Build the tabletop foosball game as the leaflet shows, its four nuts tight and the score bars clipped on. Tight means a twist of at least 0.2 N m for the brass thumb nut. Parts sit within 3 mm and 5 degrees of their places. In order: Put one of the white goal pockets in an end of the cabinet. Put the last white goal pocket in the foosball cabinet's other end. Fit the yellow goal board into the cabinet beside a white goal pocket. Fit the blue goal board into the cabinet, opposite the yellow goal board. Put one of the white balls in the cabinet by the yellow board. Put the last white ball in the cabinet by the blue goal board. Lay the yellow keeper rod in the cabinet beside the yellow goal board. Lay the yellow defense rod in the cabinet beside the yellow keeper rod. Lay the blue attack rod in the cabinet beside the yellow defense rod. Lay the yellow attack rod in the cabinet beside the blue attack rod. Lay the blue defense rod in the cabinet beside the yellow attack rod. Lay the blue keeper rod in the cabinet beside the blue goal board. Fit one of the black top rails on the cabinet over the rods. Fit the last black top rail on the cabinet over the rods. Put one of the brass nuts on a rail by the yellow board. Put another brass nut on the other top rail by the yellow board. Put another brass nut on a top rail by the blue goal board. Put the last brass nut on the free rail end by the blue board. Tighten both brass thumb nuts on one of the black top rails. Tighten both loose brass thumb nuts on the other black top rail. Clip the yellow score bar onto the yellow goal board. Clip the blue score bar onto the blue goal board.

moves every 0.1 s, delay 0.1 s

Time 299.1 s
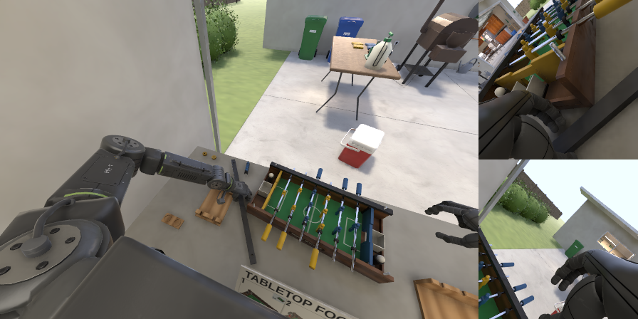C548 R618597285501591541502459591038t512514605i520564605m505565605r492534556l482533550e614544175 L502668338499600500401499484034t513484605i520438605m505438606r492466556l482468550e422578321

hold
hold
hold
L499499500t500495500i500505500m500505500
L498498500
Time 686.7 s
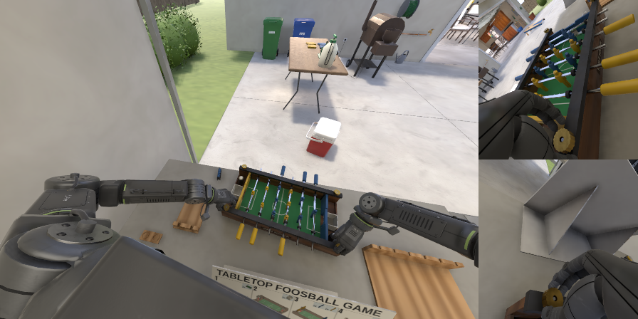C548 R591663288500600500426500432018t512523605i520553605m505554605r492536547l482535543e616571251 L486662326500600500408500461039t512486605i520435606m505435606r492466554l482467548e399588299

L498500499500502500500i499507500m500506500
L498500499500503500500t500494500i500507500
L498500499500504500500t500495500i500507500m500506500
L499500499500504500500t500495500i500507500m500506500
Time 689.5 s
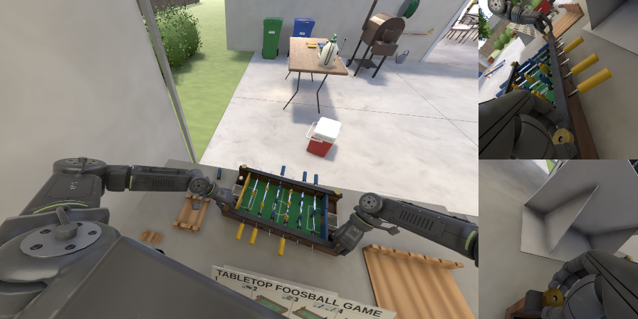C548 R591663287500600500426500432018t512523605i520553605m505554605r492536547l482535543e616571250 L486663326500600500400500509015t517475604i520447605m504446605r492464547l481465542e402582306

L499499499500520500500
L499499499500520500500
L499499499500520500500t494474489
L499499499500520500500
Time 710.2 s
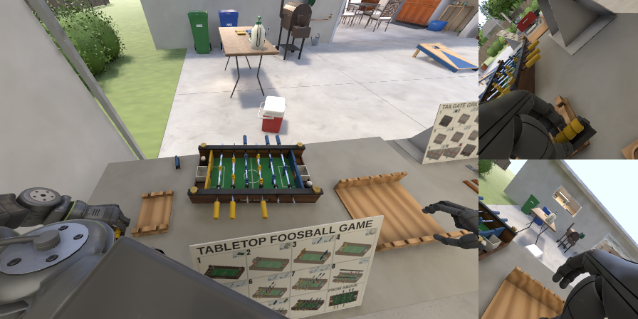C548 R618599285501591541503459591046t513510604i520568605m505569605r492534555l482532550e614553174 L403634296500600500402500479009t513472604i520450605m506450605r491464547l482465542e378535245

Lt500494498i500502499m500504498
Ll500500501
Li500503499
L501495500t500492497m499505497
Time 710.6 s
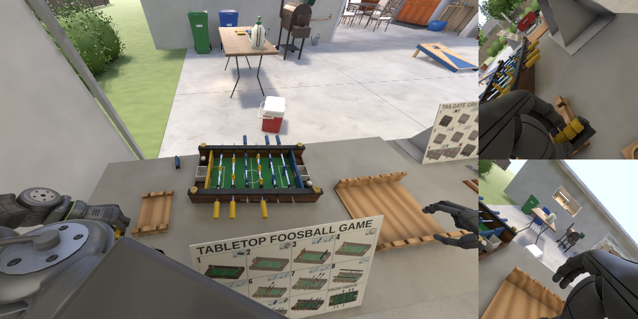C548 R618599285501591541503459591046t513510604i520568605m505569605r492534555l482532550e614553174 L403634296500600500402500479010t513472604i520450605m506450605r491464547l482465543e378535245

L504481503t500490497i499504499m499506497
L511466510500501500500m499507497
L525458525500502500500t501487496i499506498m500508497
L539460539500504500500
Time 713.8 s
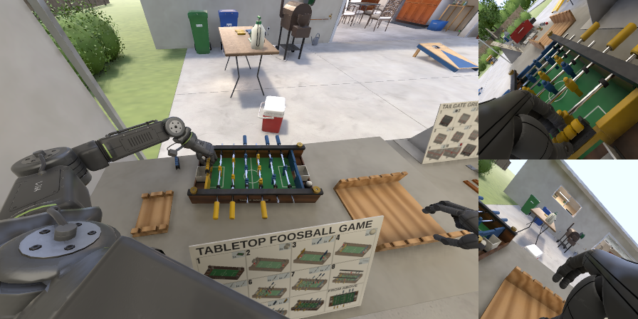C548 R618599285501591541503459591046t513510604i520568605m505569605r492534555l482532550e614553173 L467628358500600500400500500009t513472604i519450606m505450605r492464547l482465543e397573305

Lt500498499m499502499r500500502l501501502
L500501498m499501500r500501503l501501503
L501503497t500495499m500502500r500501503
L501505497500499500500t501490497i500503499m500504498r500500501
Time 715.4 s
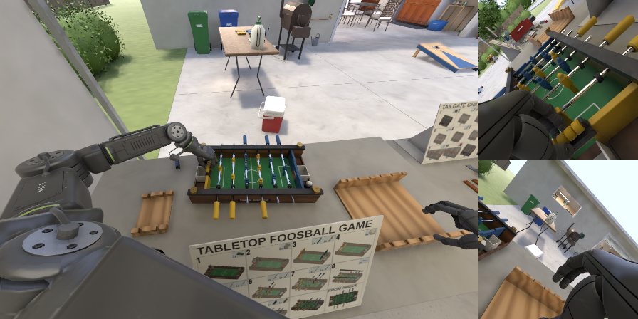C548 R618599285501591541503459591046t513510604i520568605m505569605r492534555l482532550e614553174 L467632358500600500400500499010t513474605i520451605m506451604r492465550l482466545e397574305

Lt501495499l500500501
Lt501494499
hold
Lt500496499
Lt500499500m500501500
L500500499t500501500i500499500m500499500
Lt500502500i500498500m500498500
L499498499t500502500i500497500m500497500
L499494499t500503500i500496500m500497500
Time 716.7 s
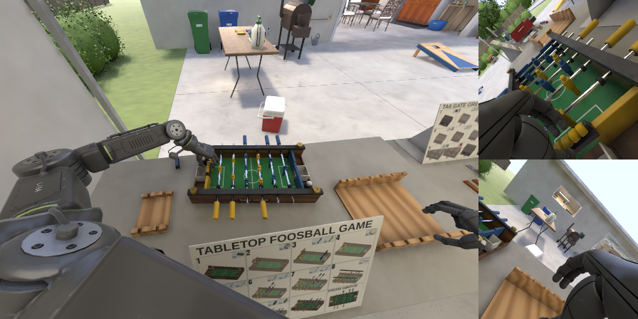C548 R618599285501591541503459591046t513510604i520568605m505569605r492534555l482532550e614553173 L467629358500600500400500499026t513481604i520442605m506443604r492466552l482466547e397573305

L458459517499492500500r500500502l500500501
L438474528500488500500r500500502l500500501
L425492535500485500500l500500501
L418507540500484500500l501501502
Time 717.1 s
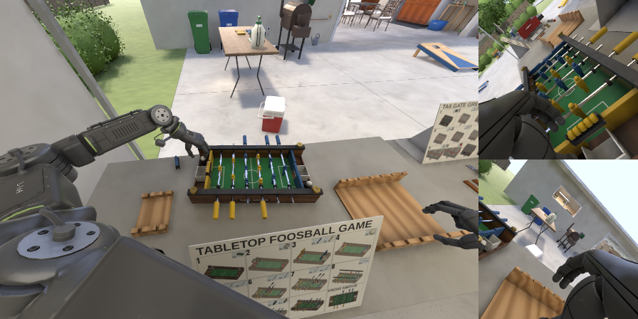C548 R618599285501591541503459591046t513510604i520568605m505569605r492534555l482532550e614553173 L457617362500600500400500492036t513485605i520436605m506437605r492466554l482466548e392567302

L420517539500484500500
L431528532500486500500
L448536522501489501500
L467538512
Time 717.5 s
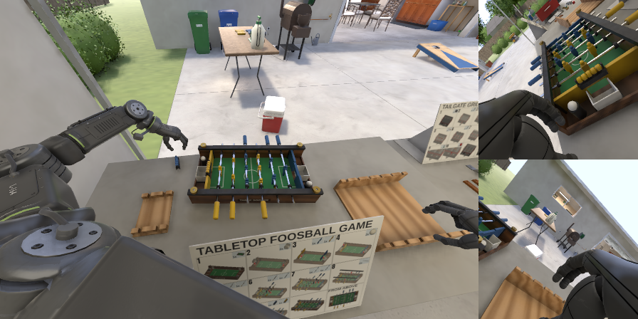C548 R618599285501591541503459591046t513510604i520568605m505569605r492534555l482532550e614553173 L432621375501600499403501475036t513485605i520436605m506437605r492467555l482467550e392568301

L482533506501496502500
L493522502
Le503502504
L500504499
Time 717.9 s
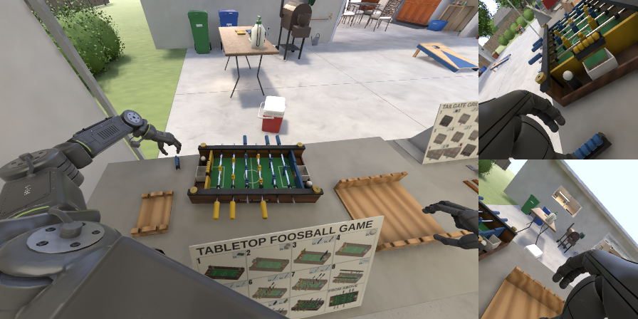C548 R618599285501591541503459591046t513510604i520568605m505569605r492534555l482532550e614553173 L423632379501600499405500469036t513485605i520436605m506437605r492467555l483467550e395572303

hold
hold
hold
hold
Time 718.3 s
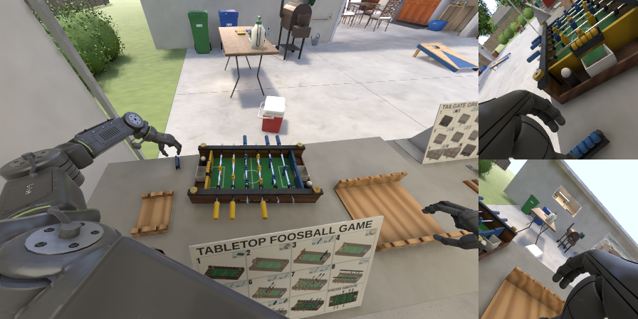C548 R618599285501591541503459591046t513510604i520568605m505569605r492534555l482532550e614553173 L423634379500600500405500469036t513485605i520436605m506437605r492467555l483467550e395572303

hold
hold
L501499499
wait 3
L501510499
L502520498500501500500
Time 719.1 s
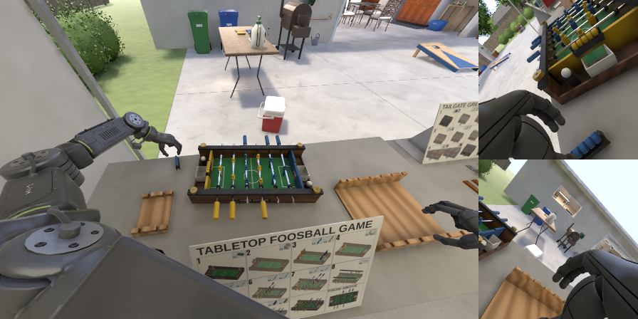C548 R618599285501591541503459591046t513510604i520568605m505569605r492534555l482532550e614553173 L423634379500600500405500469036t513485605i520436605m506437605r492467555l483467550e395572303

L502530498
L500532498
L500531499
L499525499
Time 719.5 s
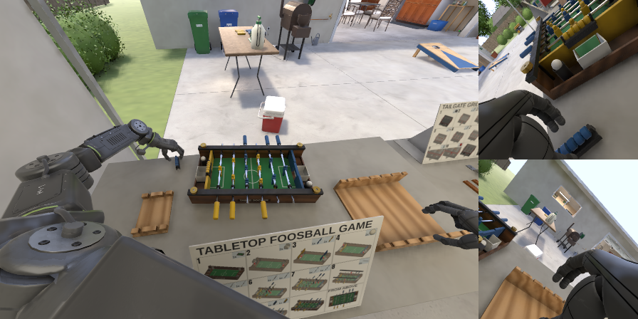C548 R618599285501591541503459591046t513510604i520568605m505569605r492534555l482532550e614553173 L424643378500600500405500470036t513485605i520436605m506437605r492467555l483467550e397576304

L499516499
L500508499
hold
hold
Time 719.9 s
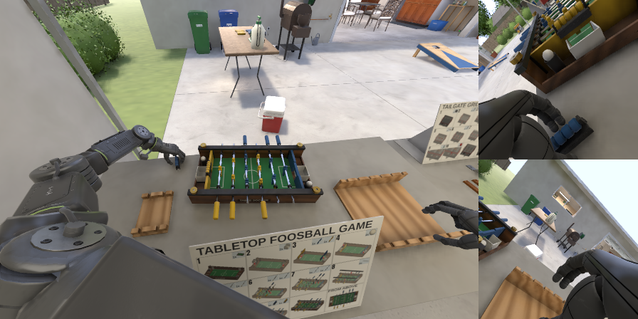C548 R618599285501591541503459591046t513510604i520568605m505569605r492534555l482532550e614553173 L424648378500600500405500469036t513485605i520436605m506437605r492467555l483467550e399579305

hold
Lt500497500i500502500m500503500
Lt500491500i500508500m500509500
Lt500487500i500512500m500512500
Li500511500m500505500
Lt500496500i500505500m500505500
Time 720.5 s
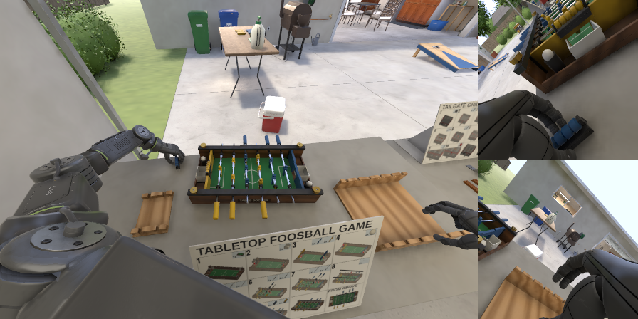C548 R618599285501591541503459591046t513510604i520568605m505569605r492534555l482532550e614553173 L424648378500600500405500469022t513478605i520443605m506444606r492467555l483467550e400579305

Lt500495498i500502499m499504498
Lt502482493i499507497m499510496r500499498l500500498
Lt503472487i498512495m499513493r500500497
Lt502479491i498510496m500510495
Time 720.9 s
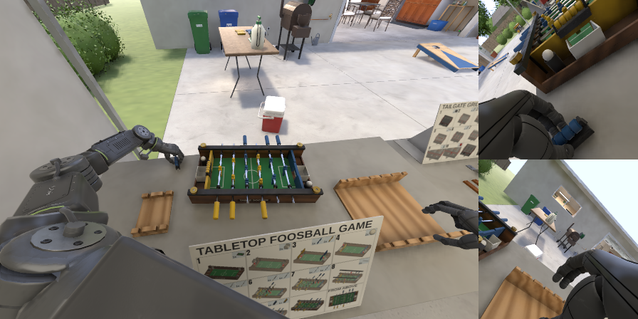C548 R618599285501591541503459591046t513510604i520568605m505569605r492534555l482532550e614553173 L424648378500600500405500469013t513473604i520448605m505448605r492466555l482467550e399579305

Lt502484494i499507498m500509497r500500498l500500498
L500500499t502484494i499508497m499510496r500500498
L500499499t502482493i499509497m499511495r500500498l500500498
L499495499t502480492i498510497m499512495r500500498l501499498
L500483500i498511497r500500498
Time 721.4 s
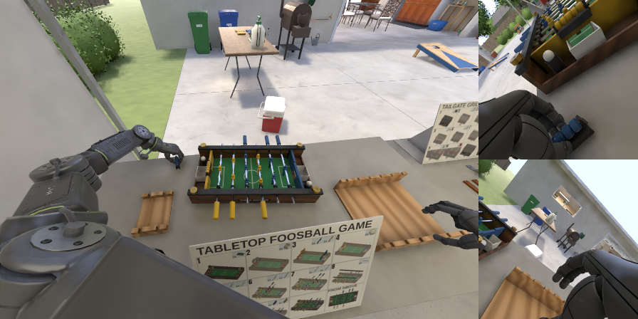C548 R618599285501591541503459591046t513510604i520568605m505569605r492534555l482532550e614553174 L424648379500600500405500470008t513470603i520449604m505449605r492466551l482467547e399579305

L501466500t502481493i499510497r500500498l500499498
L506446498500501499500t502484494i499509497m500510495r499499498
L515433493500502499500t501487495i499507497m500508496
L534435486500504499500t501491497i499505498m500506497l500499499
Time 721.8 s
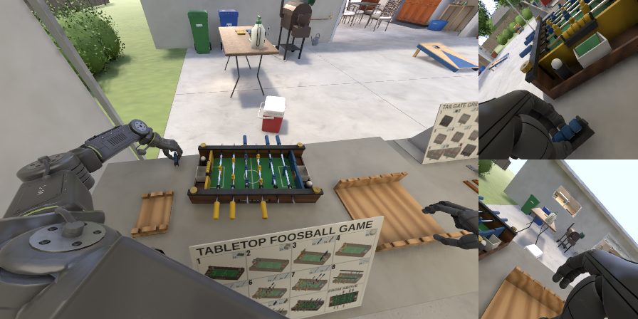C548 R618599285501591541503459591046t513510604i520568605m505569605r492534555l482532550e614553173 L424642379500600500405500470008t512470604i520450605m505450605r492466549l482466545e396575303

L554447479500506500500t501493498i500503499m500505498r500499499e488476493
L571465474500508500500t501494498l500499499
L581480472499508500500r500499499
L585490473499508499500r500499499
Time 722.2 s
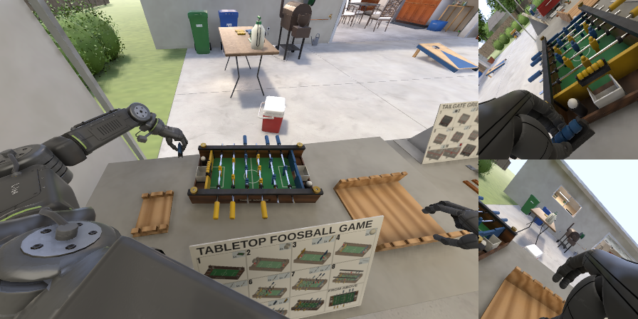C548 R618599285501591541503459591046t513510604i520568605m505569605r492534555l482532550e614553174 L438621374499600500403499475009t512471604i520449605m505449605r492465548l482465543e392567301

L586496476499508499500
L586498480500507499500t501492498i499504499
L588497483500506499500t501491497m499506497
L590495486500506499500t501490497i499505498e544518533
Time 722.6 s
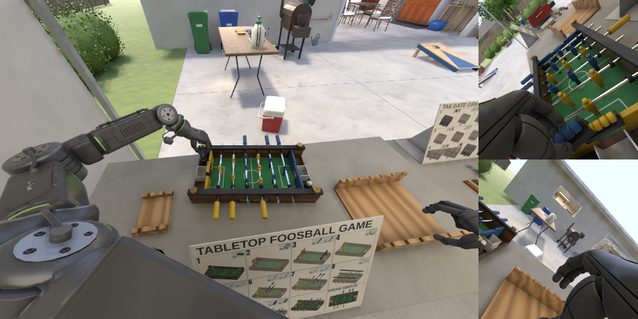C548 R618599285501591541503459591046t513510604i520568605m505569605r492534555l482532550e614553173 L466619366499600500401499483009t513471604i520450605m506450605r492464547l482465543e397571306

L591492488500505499500
L590492490500505499500
L588494491501505499500
L587497492501505499500t501489496i499506498m500507497
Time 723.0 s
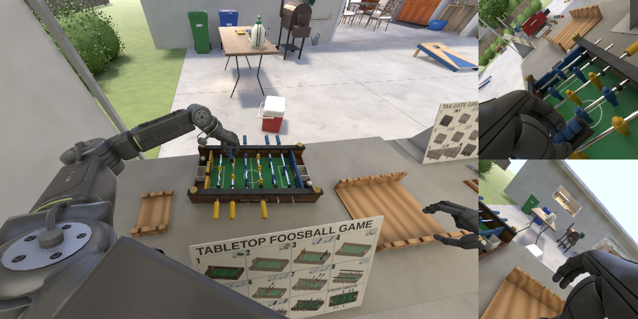C548 R618599285501591541503459591046t513510604i520568605m505569605r492534555l482532550e614553173 L495617362499600499401499489009t513471604i519450605m505450605r492464547l482465543e413576317

L587499492501504499500t501488496
L588498493501504499500e576503520
L589497493501504499500e581498516
L589497494501504499500
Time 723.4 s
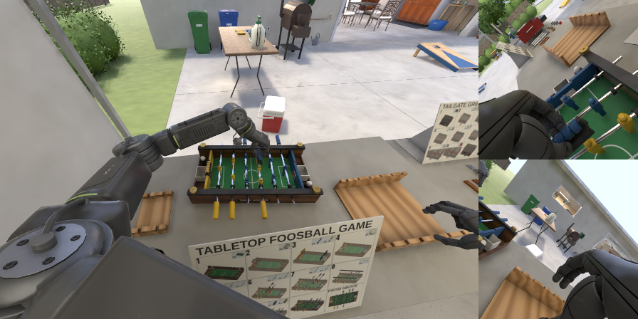C548 R618599285501591541503459591046t513510604i520568605m505569605r492534555l482532550e613553173 L523617359500600499400500495009t513471604i519450605m505450605r492464547l482465543e435580325

L585501494501504500500
L573512494
L557525494501502499500
L536533496501501499500
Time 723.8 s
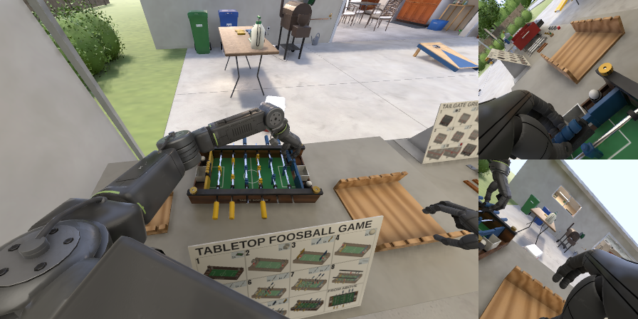C548 R617599285501591541503459591046t513510604i520568605m505569605r492534555l482532550e613553173 L551617357499600499400499499009t513471604i519450605m505450605r492464547l482465543e462578327

L518533498
L506524499
hold
hold
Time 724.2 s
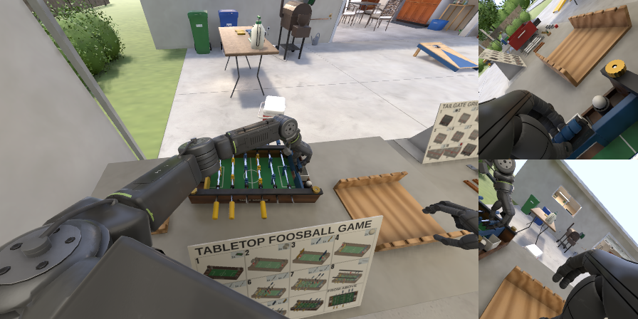C548 R617599285501591541503459591046t513510604i520568605m505569605r492534555l482532550e613553173 L561627356499600499400499500009t513471604i519450605m505450605r492464547l482465543e472581323

Lt500489497
hold
hold
hold
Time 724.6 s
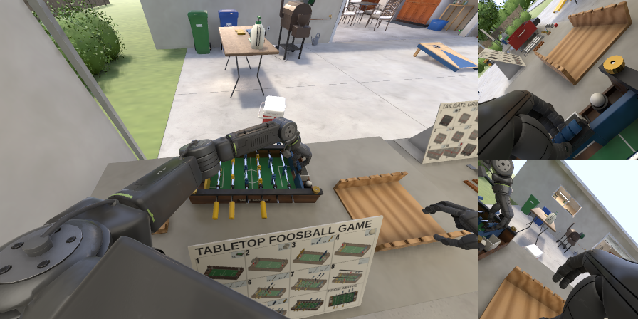C548 R617599285501591541503459591046t513510604i520568605m505569605r492534555l482532550e613553173 L561629356500600500400500500009t512471604i519450605m505450605r492464547l482465543e473582323

Lt500490497i500504499
L498499500t500491497m500506497
L497499500t500492497i500503499
Lt500493498m500505498
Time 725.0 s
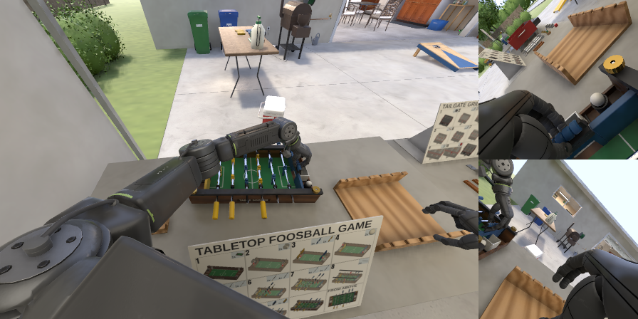C548 R617599285501591541503459591046t513510604i520568605m505569605r492534555l482532550e613553173 L561629356500600500400500500009t512472604i520450605m505450605r492464547l482465543e473582323

Li499502499
Li499503499
Lt501491497
Lm500506497
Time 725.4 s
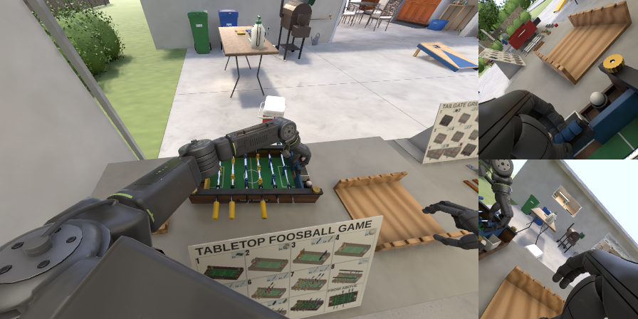C548 R617599285501591541503459591046t513510604i520568605m505569605r492534555l482532550e613553173 L560629357500600500400500500009t512472604i519450605m505450605r492464547l482465543e472582323

L500500499
L501501500500499500500
L501504499500498500500t501490497i500504499
L501506499t501489497m499507497
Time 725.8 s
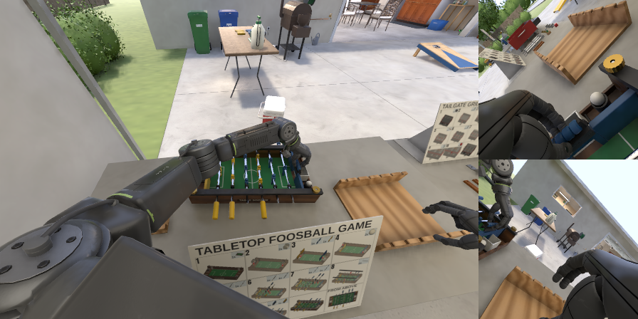C548 R617599285501591541503459591046t513510604i520568605m505569605r492534555l482532550e613553173 L561629357500600500400500500009t512472604i519450605m506450605r492464547l482465543e473582323

L500508499
L499508499t501490497i499504499
L498507499t501491497i499503499
L498504499m499506497
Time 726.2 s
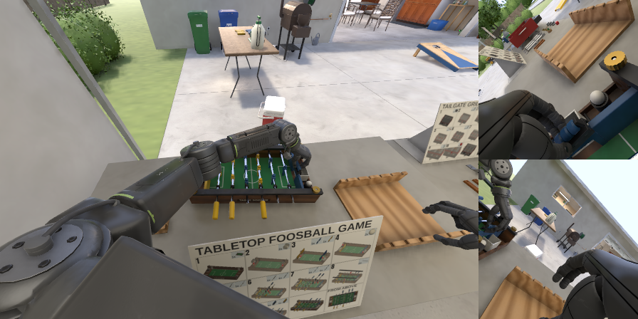C548 R617599285501591541503459591046t513510604i520568605m505569605r492534555l482532550e613553173 L561631357500600499400500498009t512472604i520451604m506450605r492464547l482465543e473583322

Lt501492498i500502500
hold
L498501500t501491498i499503499
Li499503499
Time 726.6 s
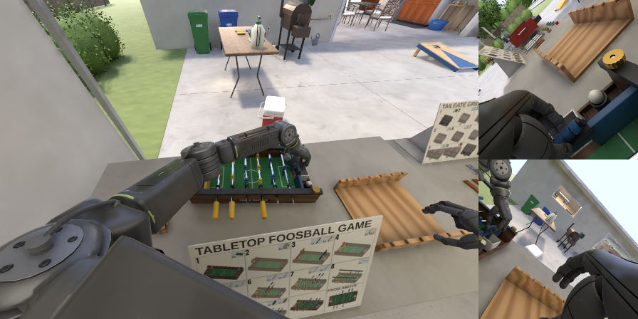C548 R617599285501591541503459591046t513510604i520568605m505569605r492534555l482532550e613553173 L561632357500600499400500498009t512472604i520450605m505450605r492464547l482465543e473583322

L498502500t501492498m500505498
Lt501493498i500502499
Lt501494498i500501499m500504498
Lt500495499i500501500m500504499r500500501l500501501
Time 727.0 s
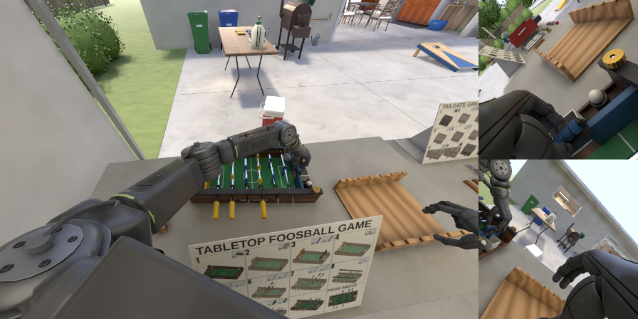C548 R617599285501591541503459591046t513510604i520568605m505569605r492534555l482532550e613553173 L561632357500600500400500499010t512472604i519450605m505450605r492464547l482465543e474583322

hold
Lt501490497i499503499m500505498
Lt501491497
Lt500492498i500503499m500505498l501499499
Lt500493499i500502500
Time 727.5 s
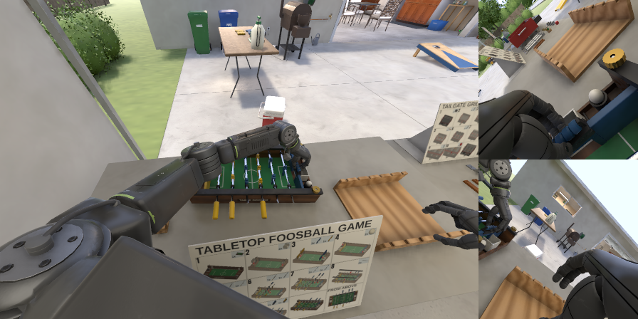C548 R617599285501591541503459591046t513510604i520568605m505569605r492534555l482532550e613553173 L561632357500600500400500498009t512472604i519450605m506450605r492464548l481466544e474583322

L499502500t500491497i500504499m499506498
L500502501r500500499
L499502501t500493498i500502500m500505499
L497502501t500494499i500501500m500504499r499500500l500501501
